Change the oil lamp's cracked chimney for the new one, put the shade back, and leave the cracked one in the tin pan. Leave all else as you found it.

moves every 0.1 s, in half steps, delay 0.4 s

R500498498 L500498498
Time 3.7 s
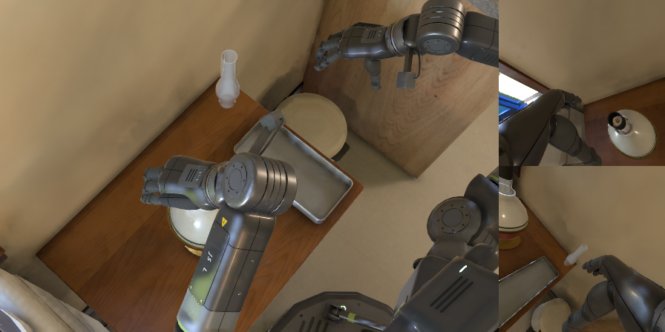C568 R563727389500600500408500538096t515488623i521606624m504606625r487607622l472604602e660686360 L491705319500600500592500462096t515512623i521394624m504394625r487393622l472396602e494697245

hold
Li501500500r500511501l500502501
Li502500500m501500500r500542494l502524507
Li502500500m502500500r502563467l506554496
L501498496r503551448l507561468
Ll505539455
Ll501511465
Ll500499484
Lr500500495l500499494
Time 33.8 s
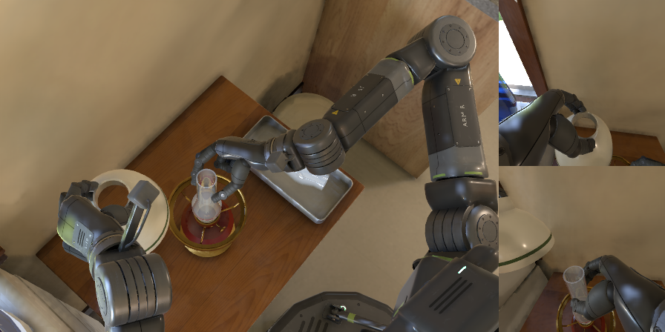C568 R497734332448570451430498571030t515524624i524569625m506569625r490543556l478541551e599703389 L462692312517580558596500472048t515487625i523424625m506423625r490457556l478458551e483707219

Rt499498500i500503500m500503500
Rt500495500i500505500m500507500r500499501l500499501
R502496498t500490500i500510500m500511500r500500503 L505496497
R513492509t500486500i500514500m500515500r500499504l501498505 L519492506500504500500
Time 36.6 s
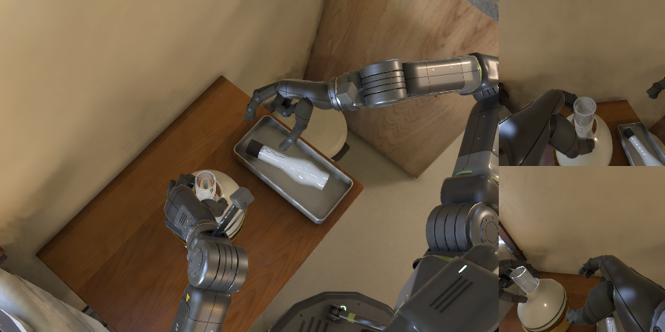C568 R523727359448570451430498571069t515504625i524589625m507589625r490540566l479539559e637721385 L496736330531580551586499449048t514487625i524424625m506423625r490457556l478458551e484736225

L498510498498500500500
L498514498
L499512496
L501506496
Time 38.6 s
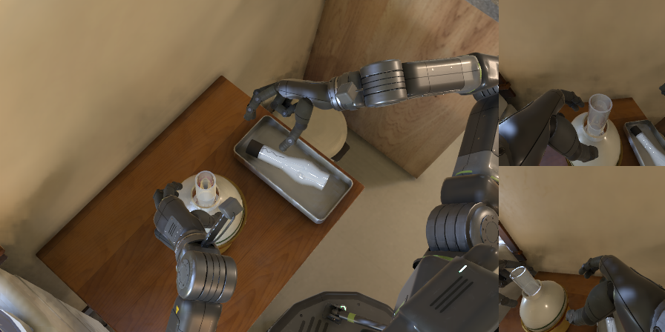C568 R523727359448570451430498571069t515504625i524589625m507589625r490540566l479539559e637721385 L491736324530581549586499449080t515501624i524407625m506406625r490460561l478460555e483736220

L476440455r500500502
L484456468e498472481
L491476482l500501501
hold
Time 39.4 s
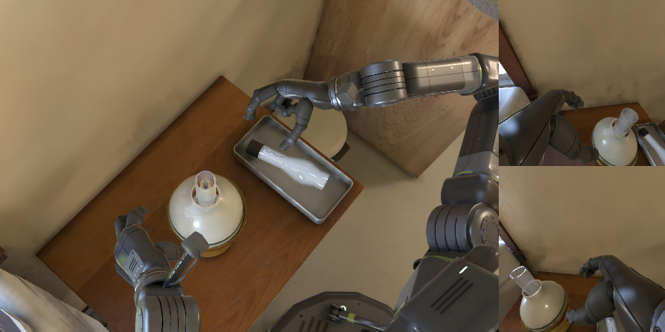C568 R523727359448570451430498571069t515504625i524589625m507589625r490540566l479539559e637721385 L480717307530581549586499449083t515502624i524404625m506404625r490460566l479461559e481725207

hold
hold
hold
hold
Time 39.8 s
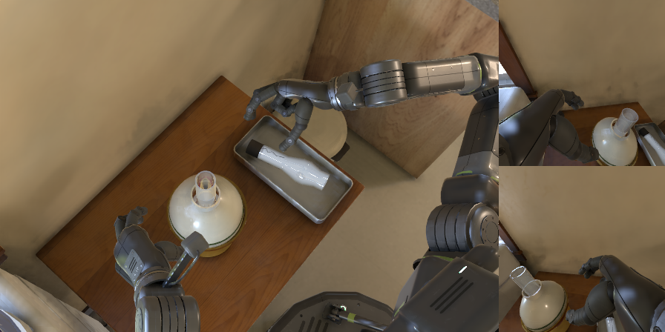C568 R523727359448570451430498571069t515504625i524589625m507589625r490540566l479539559e637721385 L480717307530581549586499449083t515502624i524404625m506404625r490460566l478461560e481725207

hold
hold
hold
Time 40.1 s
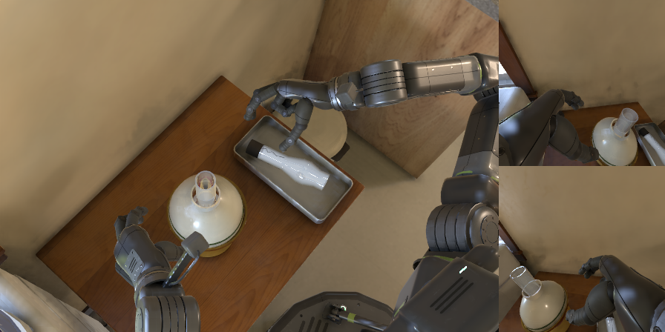C568 R523727359448570451430498571069t515504625i524589625m507589625r490540566l479539559e637721385 L480717307530581549586499449083t515502624i524404625m506404625r490460566l478461560e481725207

hold
hold
hold
hold
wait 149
done
